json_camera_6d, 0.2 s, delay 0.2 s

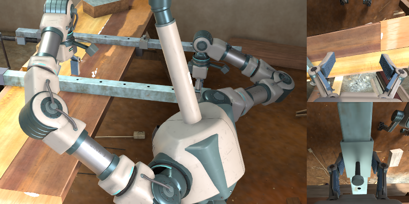R 171 -31 1945, -2 85 53, -19 51 -84, 55. L -251 -56 1464, -1 85 52, -40 47 -79, 96. Base. Camera 1825, 1 -85 -52
{"right": {"position": [0.171, -0.031, 1.945], "rotation": [0.982, 0.116, -0.147, -0.186, 0.513, -0.838], "gripper": 0.055}, "left": {"position": [-0.251, -0.056, 1.464], "rotation": [0.917, 0.213, -0.337, -0.399, 0.474, -0.785], "gripper": 0.096}, "base": [0.000, 0.000, 0.000]}

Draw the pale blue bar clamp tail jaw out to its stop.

{"right": {"position": [0.172, -0.032, 1.945], "rotation": [0.983, 0.105, -0.154, -0.186, 0.510, -0.840], "gripper": 0.082}, "left": {"position": [-0.250, -0.056, 1.464], "rotation": [0.917, 0.214, -0.336, -0.399, 0.474, -0.785], "gripper": 0.096}, "base": [0.000, 0.000, 0.000]}
